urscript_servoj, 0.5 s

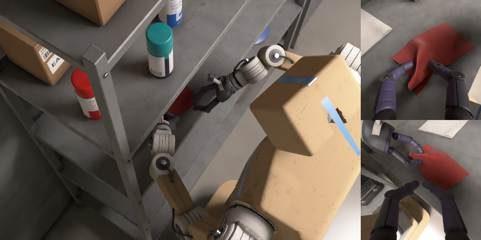R joints 2 24 -14 114 -56 -38 146, 384 -131 1006, 50 57 -65, 60 -77 -21, 6, tips 0 -12 146, 0 11 147. L joints 21 -5 -29 73 -29 -45 100, 472 -44 965, 46 -56 -69, -78 -63 -1, 32, tips 0 24 146, 0 -25 147. Torso joints 688. Camera 8 523 2578, 23 -34 -91, -83 -56 0
servoj([0.0352, 0.4217, -0.2375, 1.9884, -0.9814, -0.6553, 2.5465]) # right
rq_move(244) # right
set_thumb([0.000, -0.012, 0.146]) # right
set_index([0.000, 0.011, 0.147]) # right
servoj([0.3740, -0.0818, -0.5048, 1.2789, -0.5064, -0.7823, 1.7421]) # left
rq_move(190) # left
set_thumb([0.000, 0.024, 0.146]) # left
set_index([0.000, -0.025, 0.147]) # left
set_torso([0.688])

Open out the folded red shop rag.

servoj([0.0367, 0.4214, -0.2379, 1.9875, -0.9823, -0.6557, 2.5474]) # right
rq_move(243) # right
set_thumb([0.000, -0.011, 0.146]) # right
servoj([0.3748, -0.0816, -0.5071, 1.2696, -0.5032, -0.7810, 1.7391]) # left
rq_move(210) # left
set_thumb([0.000, 0.017, 0.144]) # left
set_index([0.000, -0.018, 0.145]) # left
